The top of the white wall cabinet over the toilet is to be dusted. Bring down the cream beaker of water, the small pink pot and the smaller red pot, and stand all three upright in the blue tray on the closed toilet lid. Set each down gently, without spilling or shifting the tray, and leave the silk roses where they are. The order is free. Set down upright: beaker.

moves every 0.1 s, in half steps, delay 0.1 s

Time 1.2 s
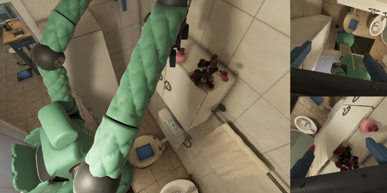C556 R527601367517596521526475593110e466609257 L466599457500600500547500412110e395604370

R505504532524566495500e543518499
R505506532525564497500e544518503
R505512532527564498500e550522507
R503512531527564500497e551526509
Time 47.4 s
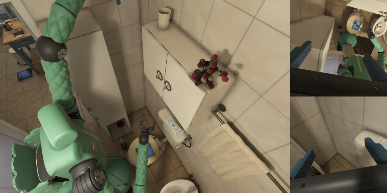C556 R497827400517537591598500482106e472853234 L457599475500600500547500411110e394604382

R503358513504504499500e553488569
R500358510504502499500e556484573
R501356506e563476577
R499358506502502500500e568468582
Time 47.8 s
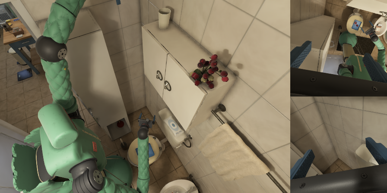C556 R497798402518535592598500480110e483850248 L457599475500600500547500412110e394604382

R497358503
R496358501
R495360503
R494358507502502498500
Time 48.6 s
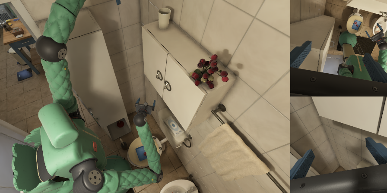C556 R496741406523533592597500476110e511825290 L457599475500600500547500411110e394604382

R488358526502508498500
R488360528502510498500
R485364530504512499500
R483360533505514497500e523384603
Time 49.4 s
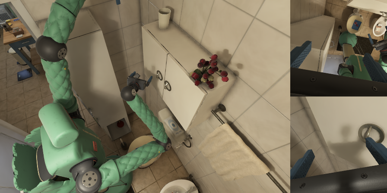C556 R491685422539528587591498459110e523773334 L456599476500600500547500412110e394604382

R481370543507518497500
R481368543507518497500e485376558
R481364543507518497500e475376558
R481368543507516497500e473382547
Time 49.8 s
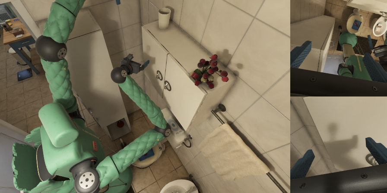C556 R488658432551524583585499448110e519746348 L456599476500600500547500412110e394604381

R481368543507516497500e468382542
R483370543505516495500e469376530
R492378545505514495500e491360492
R506386546507512497500e512344453
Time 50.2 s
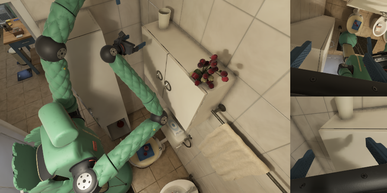C556 R484632443560521577579499439110e514717353 L456599476500600500547500411110e394604381

R539406549507508497500e524352425
R568430556e527374414 L502496490
R595460555502496498500e531410413
R602486551502490500500e526462444
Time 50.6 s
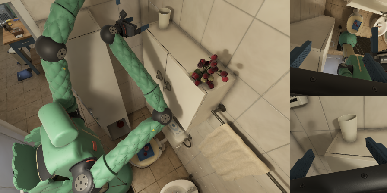C556 R496617455563518575576499436110e518688337 L456599475500600500547500412110e394604381

R597504545502488500500e521510478
R583510542502490500500
R559508529500492500500 L494498501
R537504516500494500500
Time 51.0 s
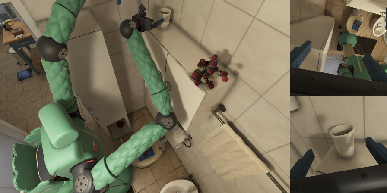C556 R514618464559518579580500440110e521689334 L457599476500600500546500411110e394604382

R516500501
L495494487
hold
hold
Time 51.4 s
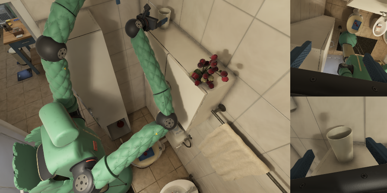C556 R516618465558518580581500442110e521690333 L456599476500600500547500412110e393604381

hold
hold
R500500502
R500500500
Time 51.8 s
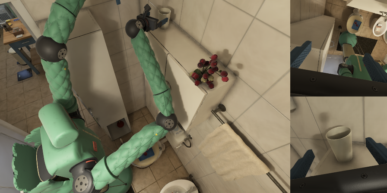C556 R517619465557518580581500442110e521691334 L457599476500600500547500412110e394604382

R498498498
hold
hold
hold
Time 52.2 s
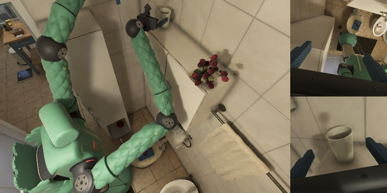C556 R516619465557518580581500442110e521691334 L456599476500600500547500412110e394604381

R504500501
R510504510
R519510525
R527514535
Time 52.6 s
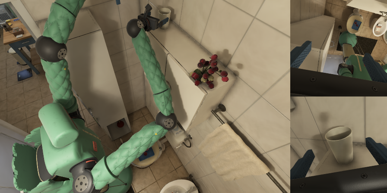C556 R519620468557518580581500442110e521691335 L456599475500600500547500412110e394604381

R533516544
R535516544
R532516542
R531514537
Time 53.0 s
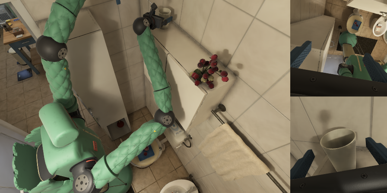C556 R526624479557518580581500442110e518693340 L456599476500600500547500412110e394604381

R522508523
R514504513
hold
hold
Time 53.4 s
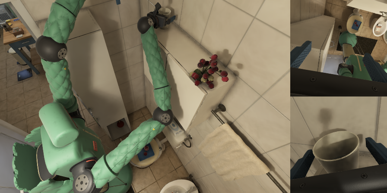C556 R530626483558518580581500442110e517693341 L456599476500600500547500412110e394604381

R497496495
R497496495500500500460
R497498495500500500460
R499498496500500500460
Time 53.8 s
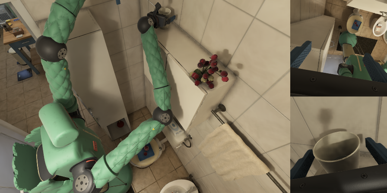C556 R530626483557518580581500442087e517693342 L456599476500600500547500412110e394604381

R499498496500500500460
R497496493500500500460
R497496493500500500490
R499496494502500500490
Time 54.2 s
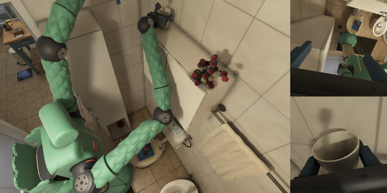C556 R530626483557518580581500442069e517693342 L456599476500600500547500412110e394604381

R497496493502500500490
R497496493
hold
hold
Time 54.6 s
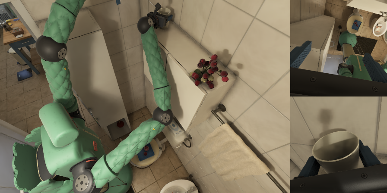C556 R530626483557518580581500442069e517694342 L456599476500600500547500412110e394604381

hold
hold
hold
hold
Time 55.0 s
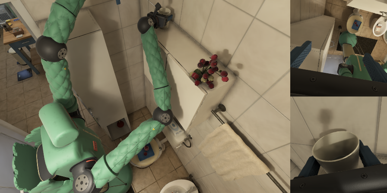C556 R530626483557518580581500442069e517694342 L456599476500600500547500412110e394604381

R497494493
R496492491
hold
hold
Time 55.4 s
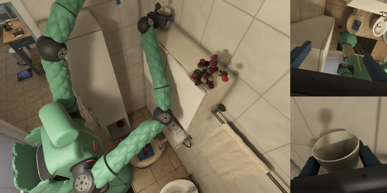C556 R530626483557518580581500442069e517693341 L456599476500600500547500412110e394604381

R497496493
hold
R497494493
R499486494
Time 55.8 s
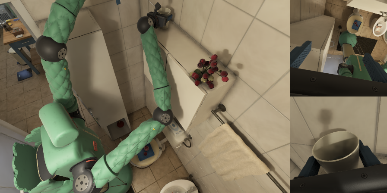C556 R530625483557518580581500442069e517693341 L456599476500600500547500412110e394604381

R496474491
R489460483
R481454473500500498500
R474462460
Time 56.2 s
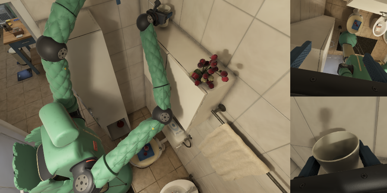C556 R528619480557518580581500442069e516689341 L456599476500600500547500412110e393604381

R469474452
R476484460
R487490475
R495496487
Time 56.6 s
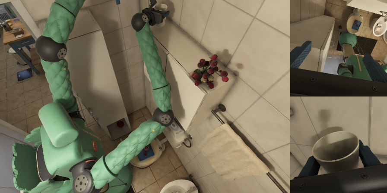C556 R523616473558517580581500442069e517687338 L456598475500600500547500412110e394604381

hold
hold
hold
R488494489500498500500
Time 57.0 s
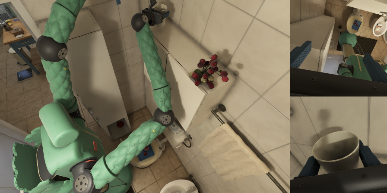C556 R523616474558517580581500442069e517687337 L457599476500600500547500412110e394604381

R479494483500494500500
R463496474500488500500e510524500
R448498466500480500500
R427498458500474500500
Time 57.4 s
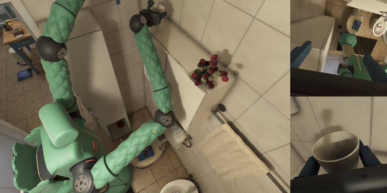C556 R516616470551518584586500449069e520690336 L456599475500600500547500412110e394604381

R412500450500468500500
R400500444500464500500
R394502440500462500500
R395514436500462500500
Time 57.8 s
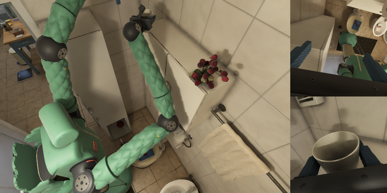C556 R497617460529517594596500470069e524696332 L457599476500600500547500412110e394604381

R403528430500464500500e524562491
R421550428500468500500
R441570430500474502500
R471586436500482502500
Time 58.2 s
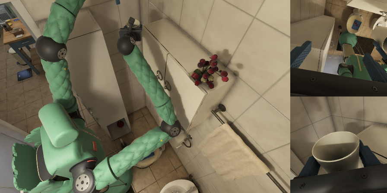C556 R480626446508517598600500492069e530708328 L456599476500600500547500412110e394604382

R490598441498488500500
R507602448
R514604454
R518606455
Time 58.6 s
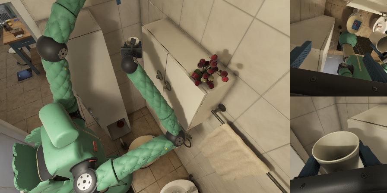C556 R480644437503517598600500497069e536722321 L457599476500600500547500412110e394604382

R516606454
R516602454
R518602455
R520604455
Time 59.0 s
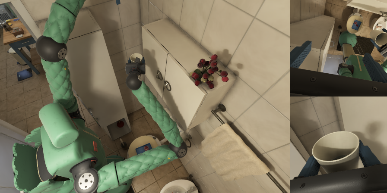C556 R485669427503518598600500497069e542747307 L456599476500600500547500412110e394604382

R520604455
R520604455
R518602455
R515604458 L497498495
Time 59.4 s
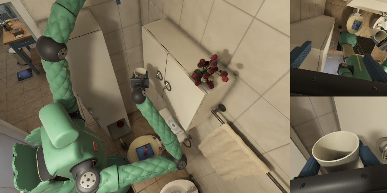C556 R489692418503518598600500497069e542767293 L457599475500600500547500412110e394604382

R515606460
R513608466
R513606468
R511610470
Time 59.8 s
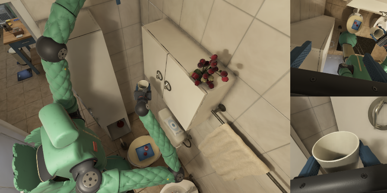C556 R492714411503518598600500497069e538787277 L456599475500600500547500412110e394604382

R510610473
R507612475e459582413
R509608479e461570414
R506614481e456568417
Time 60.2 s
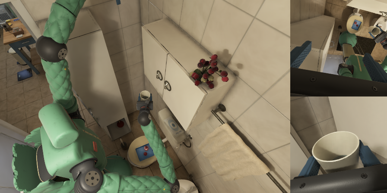C556 R494734406503518598600500497069e532800265 L457599475500600500547500412110e394604382

R503614484e453568422
R503612486e450560428
R502610490e451554432
R502614492e450550438
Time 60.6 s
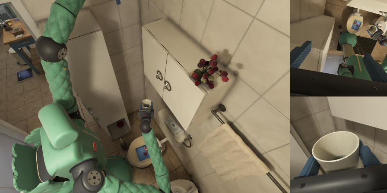C556 R496759403503518598600500497069e522814249 L457599475500600500547500412110e394604382

R499612496e453544445
R497612497e454540449
R498612500e454536455
R497616497e454534455
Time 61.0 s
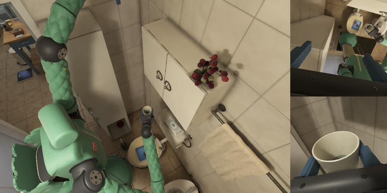C556 R496782402503518598600500497069e511824237 L457599475500600500547500412110e394604382

R495614497e457530460
R491612494e463524463
R491614492500498500500e450532467
R488610489e441540471
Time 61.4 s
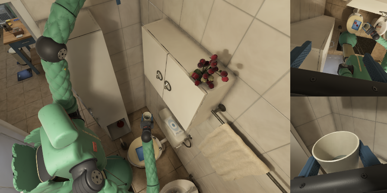C556 R495810401502518598600500498069e498833226 L457599475500600500547500412110e394604382

R486610489e434542475
R485612486e446530474
R483612482500498500500e469510471
R484608480e477506473
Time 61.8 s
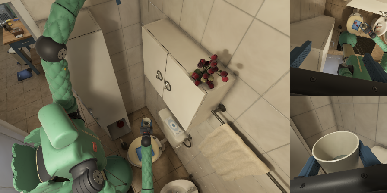C556 R493833398501517598600500499069e486840220 L456599475500600500547500412110e394604382

R482612480500496500500e478504477
R478608477e490496479
R477610475498496500500e508486481
R475606472498496500500
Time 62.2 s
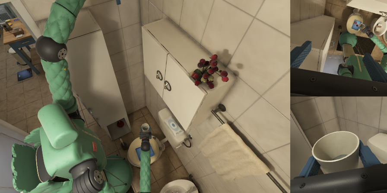C556 R489856394499517598600500501069e482840214 L457599475500600500547500412110e394604382

R474608470500496500500
R472604469500496500500
R470604467498494500500
R469606465498494500500
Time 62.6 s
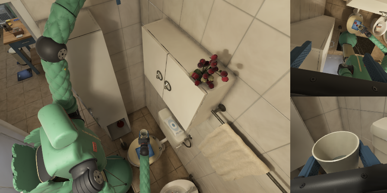C556 R483879387496517598600500504069e485837211 L457599475500600500547500412110e394604382

R469602463e525488509
R469602465500496500500e515496514
R465606462500494500500e520496521
R465604464498494500500e524496530
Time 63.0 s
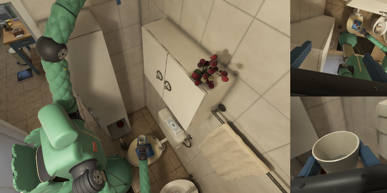C556 R477902379493517598600500507069e488836213 L457599475500600500547500412110e394604382

R469600465498494500500e518502532
R468606467e507510536
R474604470500496500500e499518541
R477606475500496500500e492526547
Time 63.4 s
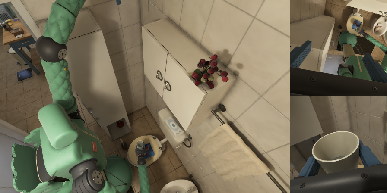C556 R472923372490517598599500510069e489838219 L457599475500600500547500412110e394604382

R478608479498496500500e498526559
R485606486e499524569
R490602492
R495584497
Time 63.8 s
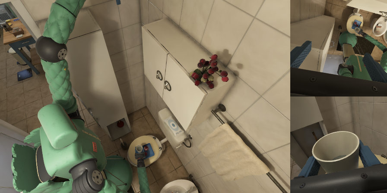C556 R469946369488517598599500512069e487843231 L457599475500600500547500412110e394604382

R497566497
R498542500
R498526500
hold
